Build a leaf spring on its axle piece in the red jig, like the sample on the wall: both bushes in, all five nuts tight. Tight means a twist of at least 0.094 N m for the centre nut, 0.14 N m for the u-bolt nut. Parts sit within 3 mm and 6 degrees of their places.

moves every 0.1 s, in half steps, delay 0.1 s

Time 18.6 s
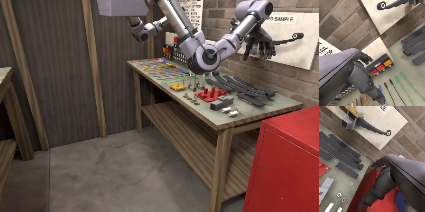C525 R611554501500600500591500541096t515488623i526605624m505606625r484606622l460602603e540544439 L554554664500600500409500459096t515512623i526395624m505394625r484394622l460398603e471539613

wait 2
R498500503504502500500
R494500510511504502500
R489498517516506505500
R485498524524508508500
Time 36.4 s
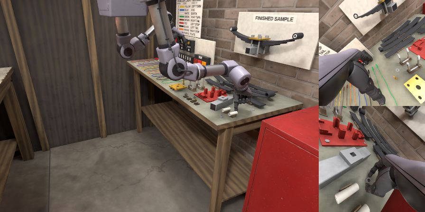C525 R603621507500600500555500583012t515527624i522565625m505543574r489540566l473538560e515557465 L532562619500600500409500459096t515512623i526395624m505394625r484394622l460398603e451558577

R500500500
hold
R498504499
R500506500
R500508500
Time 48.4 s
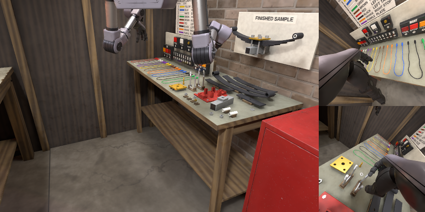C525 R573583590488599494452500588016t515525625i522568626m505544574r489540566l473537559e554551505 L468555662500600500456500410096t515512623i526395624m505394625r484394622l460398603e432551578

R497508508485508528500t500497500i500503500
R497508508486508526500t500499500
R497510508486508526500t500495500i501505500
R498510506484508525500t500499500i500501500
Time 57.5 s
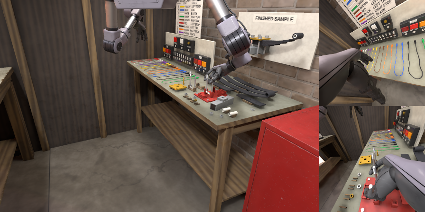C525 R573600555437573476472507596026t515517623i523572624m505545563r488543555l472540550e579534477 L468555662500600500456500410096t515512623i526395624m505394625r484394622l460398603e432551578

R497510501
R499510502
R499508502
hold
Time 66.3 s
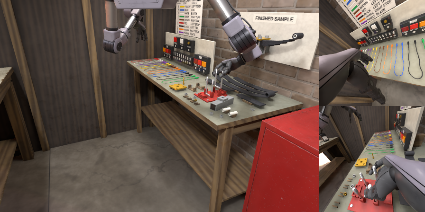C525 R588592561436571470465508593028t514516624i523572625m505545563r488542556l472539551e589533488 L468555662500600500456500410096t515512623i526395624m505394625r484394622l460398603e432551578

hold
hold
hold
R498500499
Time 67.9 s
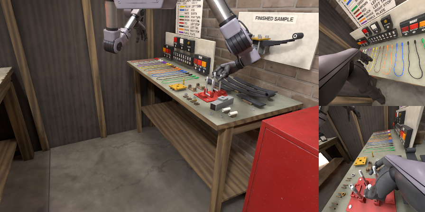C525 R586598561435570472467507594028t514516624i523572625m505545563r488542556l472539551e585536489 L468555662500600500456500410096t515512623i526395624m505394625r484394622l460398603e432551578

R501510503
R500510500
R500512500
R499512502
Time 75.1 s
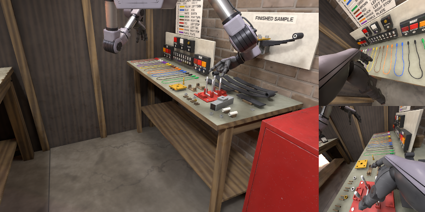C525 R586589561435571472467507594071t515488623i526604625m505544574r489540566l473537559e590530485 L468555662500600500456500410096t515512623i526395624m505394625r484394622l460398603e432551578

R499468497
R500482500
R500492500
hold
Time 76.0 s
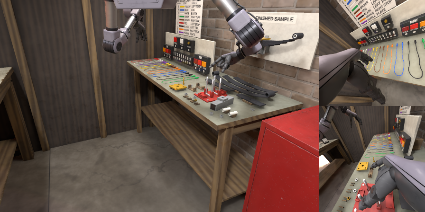C525 R584584562435571471465507594071t515488623i526604625m505544574r489540566l473537559e592527484 L464555662500600500458500409096t515512623i526395624m505394625r484394622l460398603e430551577

B476531550
R496502500 B470538561
B465543570
B463544572
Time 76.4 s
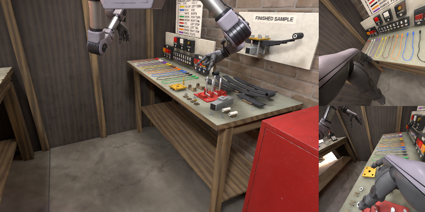C525 R558584573441570460450507586071t515488623i526604625m505544574r489540566l473537559e580527497 L424555651500600500473500404096t515512623i526395624m505394625r484394622l460398603e404551562

B463543571
B466540566
B470535558
B477528546
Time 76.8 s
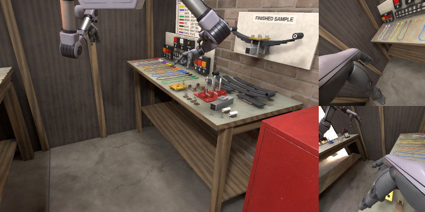C525 R527584580450570450434507575071t515488623i526604625m505544574r489540566l473537559e563527510 L380555631500600500492500400096t515512623i526395624m505394625r484394622l460398603e378551539

B485519530
B494509514
hold
hold
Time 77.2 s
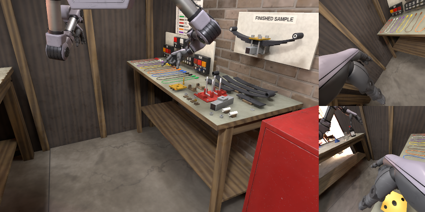C525 R519584581453570447430507571071t515488623i526604625m505544574r489540566l473537559e558527513 L369555623500600500498500400096t515512623i526395624m505394625r484394622l460398603e372551532

hold
hold
hold
hold
R515512510504508493500t501503501i500498500
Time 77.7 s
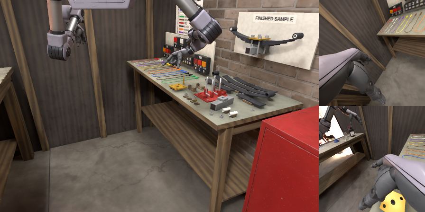C525 R519584581453570447431507572071t515488623i526604625m505544574r489540566l473537559e558527513 L370555624500600500498500400096t515512623i526395624m505394625r484394622l460398603e372551532

R531524522508516484500t501507502
R541534528509522478500t500507501i499495500
R541536533513524475500t500507501i500497500
R543538534514526474500t500505500i500496499
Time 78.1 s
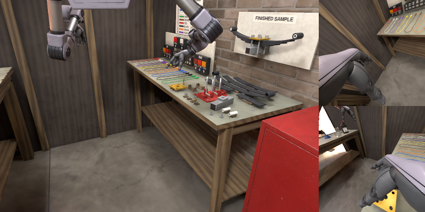C525 R524589585455577455439510578062t515494624i525597627m505544574r489540566l473537559e559526512 L369555624500600500498500400096t515512623i526395624m505394625r484394622l460398603e372551532

R546538536514526474500t500506500i500497498
R546540536514526474500
R546540536514526474500t500505499i500496497
R543538534512526474500t500506495i500493494
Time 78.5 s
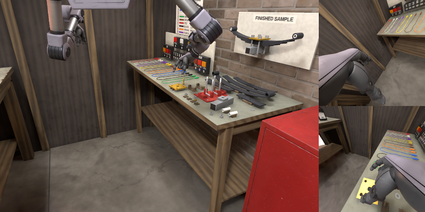C525 R535598593464589472458512590051t515501624i525591626m505544574r489540566l473537559e557528509 L369555624500600500498500400096t515512623i526395624m505394625r484394622l460398603e372551532

R544538535513526472500t500506494i500494494
R544536535514526474500t500507491i500494491
R546538536514526474500t500508488i500496492
R546538536513526472500t500509490i500493491
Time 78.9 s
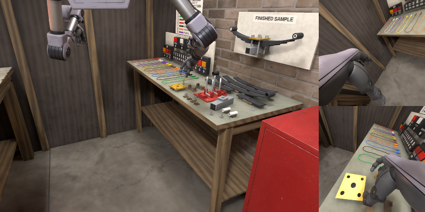C525 R545606601477596485477510597038t516510617i524582617m505544574r489540566l473537559e550533509 L369555623500600500498500400096t515512623i526395624m505394625r484394622l460398603e372551532

R544540535513526472500t500510493i500492494
R543542534514526474500t500510498i499490497
R539544532514524474500i499490499
R527548524510516480500i500495500
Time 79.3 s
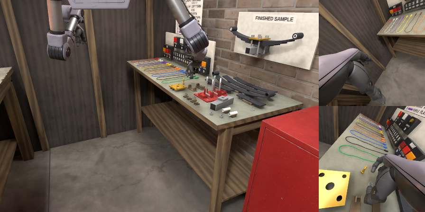C525 R555614608493600496497503600021t516522608i523572610m505544574r489540566l473537559e541540512 L369555623500600500498500400096t515512623i526395624m505394625r484394622l460398603e372551532

R514548511505508489500t500501500i500496500
R507532504502504494500
R502514501t500501500
R502504501t500498500i500499500
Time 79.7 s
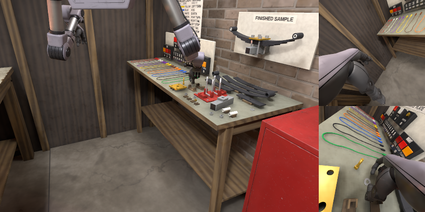C525 R558622611500600499503501600016t516524609i523567610m505544574r489540566l473537559e536543515 L369555623500600500498500400096t515512623i526395624m505394625r484394622l460398603e372551532

Rt500503499i500495498m500500499r500500499l500500499
Rt500501500i500501500m500500501r500500501l500500501
R502500501t500503499i500498499m500500499r500500499l500501500
Rt499500500i500503501m500500501r500500501l500500501
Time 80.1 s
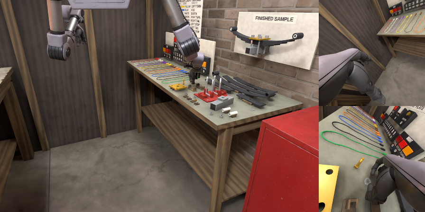C525 R558622611500600500503500600013t516526608i523565609m505543574r489540566l473537559e536543516 L369555624500600500498500400096t515512623i526395624m505394625r484394622l460398603e372551532

hold
Rt500499501
hold
R500502500
R500512500
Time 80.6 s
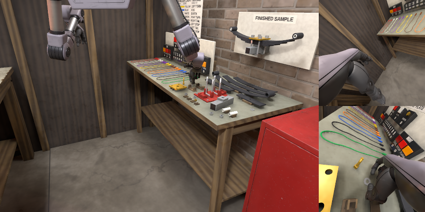C525 R559622611500600500503500600014t516526609i523567610m505543575r489540566l473537560e536543516 L369555623500600500498500400096t515512623i526395624m505394625r484394622l460398603e372551532

R500520500
R500516500
hold
hold
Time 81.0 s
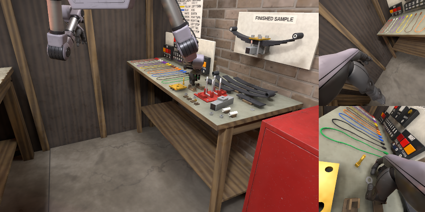C525 R559625611500600500503500600014t516526609i523567610m505544575r489540566l473537560e535544517 L369555624500600500498500400096t515512623i526395624m505394625r484394622l460398603e372551532

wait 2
R500500500502500501500
R500504500
R500508500
R499508502
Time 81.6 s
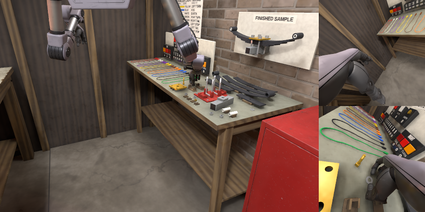C525 R559626611500600500503500600014t516526609i523567610m505544575r489540566l473537560e534544517 L369555623500600500498500400096t515512623i526395624m505394625r484394622l460398603e372551532

R498508499
hold
R500500500
hold
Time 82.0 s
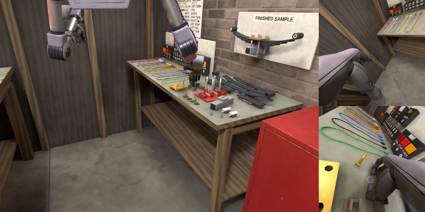C525 R558627611500600500503500600014t516526608i523567610m505544575r489540566l473537560e534544518 L369555624500600500498500400096t515512623i526395624m505394625r484394622l460398603e372551532

hold
R501500498
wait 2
Rt500503500i500498500
Rt500506500i500495500
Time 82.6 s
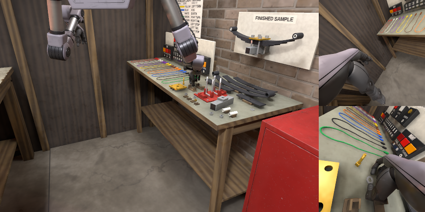C525 R559626611500600500503500600014t516526609i523566610m505544575r489540566l473537560e534544518 L369555624500600500498500400096t515512623i526395624m505394625r484394622l460398603e372551532

hold
Ri500495500
Ri500495500
Rt500497499i500499499
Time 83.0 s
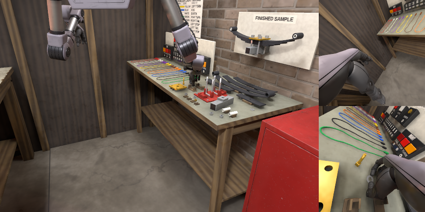C525 R559626611500600500503500600007t516531609i522561610m505544575r489540566l473537560e534544518 L369555624500600500498500400096t515512623i526395624m505394625r484394622l460398603e372551532

Rt500500498i500497498m500500498r500500498l500500498
Rt501503497i500497497m500500497r500500497
Rt501505498i500495498l500500497
Rm500500497r500500497
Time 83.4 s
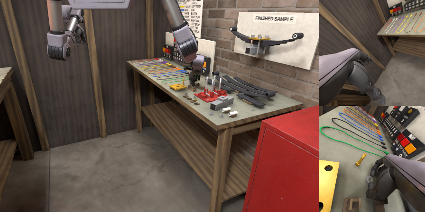C525 R559626611500600500503500600008t516530608i522560609m505544573r489540564l473537558e534544518 L369555623500600500498500400096t515512623i526395624m505394625r484394622l460398603e372551532

Rt500505499m500500497r500500497l500500498
Rm500500497l500500498
Rm500500497r500500497l500500498
R500496500m500500497l500500498
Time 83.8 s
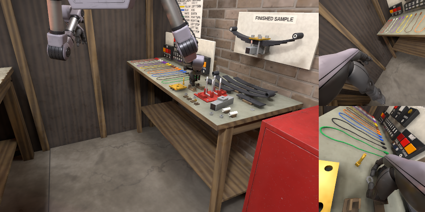C525 R559626611500600500503500600007t515530608i522560609m505544569r489540561l473537555e534544518 L369555624500600500498500400096t515512623i526395624m505394625r484394622l460398603e372551532

R502470501
R500444496500504500500m500500497r500501497l500501498
R485430467500520500500
R464438430498536499500m500500497l500501498
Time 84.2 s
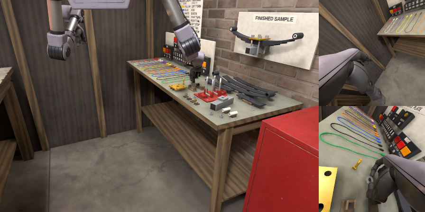C525 R559619611500600500505500600007t515530608i522560609m505544566r488541558l473538553e537543515 L369555624500600500498500400096t515512623i526395624m505394625r484394622l460398603e372551532

R445464397500554500500m500501498r500501499l500501498
R437488382500564500500
R435500379500568500500
R439506383500566500500
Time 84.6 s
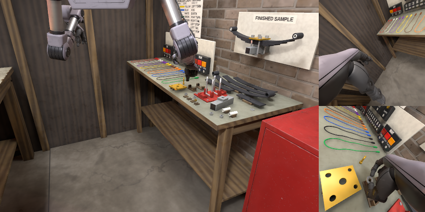C525 R546612587500600500548500588008t515530608i522560609m505545563r488542556l472539551e525541487 L369555623500600500498500400096t515512623i526395624m505394625r484394622l460398603e372551532

R449532401500558500500
R461558431500542500500
R476566463500524500500
R491554487
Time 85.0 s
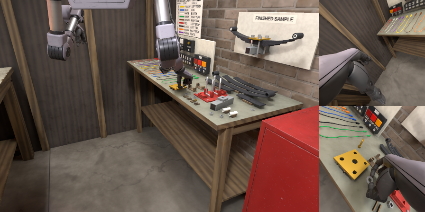C525 R537621571500600500573500568008t515530608i522560609m505545563r488542556l472539551e508541480 L369555623500600500498500400096t515512623i526395624m505394625r484394622l460398603e372551532

R500528500
R500510500
hold
hold
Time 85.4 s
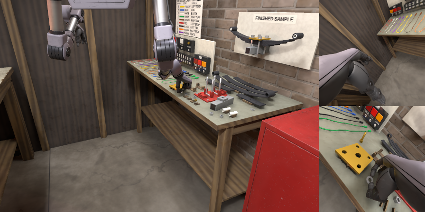C525 R537625571500600500573500568008t515530608i522560609m505545563r488542556l472539551e507542481 L369555623500600500498500400096t515512623i526395624m505394625r484394622l460398603e372551532

hold
R500504500
R499508502
R499510502
R499510502
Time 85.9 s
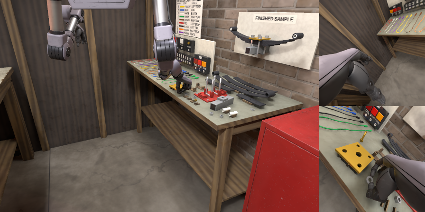C525 R537626571500600500573500568008t515530608i522560609m505545563r488542556l472539551e507543482 L369555624500600500498500400096t515512623i526395624m505394625r484394622l460398603e372551532

hold
R500500500
hold
hold
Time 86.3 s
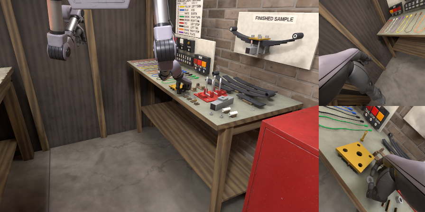C525 R537627572500600500573500568008t515530608i522560609m505545563r488542556l472539551e507543482 L369555623500600500498500400096t515512623i526395624m505394625r484394622l460398603e372551532

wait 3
Rt502504498i500496498r500501499l500501500
Rt501502499i500498499r500501500
Rt500499500i500501500r500499500l500499500
Rr500499501l500499500
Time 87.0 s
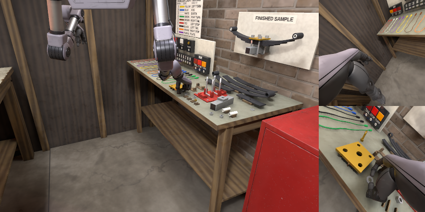C525 R537627572500600500573500568008t515529608i522560609m505545563r488543556l472540551e507543482 L369555624500600500498500400096t515512623i526395624m505394625r484394622l460398603e372551532

Rt499499500i500502500
Rt500497500i501504500m500499503r500499502l500500502
Rt500497500i500506500m500500506r500499505l500499505
Rm500498507r500498506l500498505
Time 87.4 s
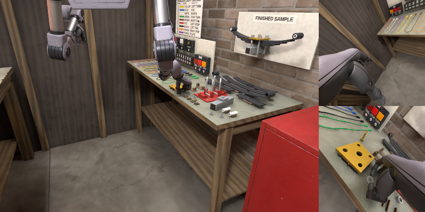C525 R537627572500600500573500568012t515527608i522564609m505544566r488541559l473539553e507543482 L369555624500600500498500400096t515512623i526395624m505394625r484394622l460398603e372551532

Rm500500506r500499506l500499505
Rm500500505r500500505l500500504
hold
Rm500500502
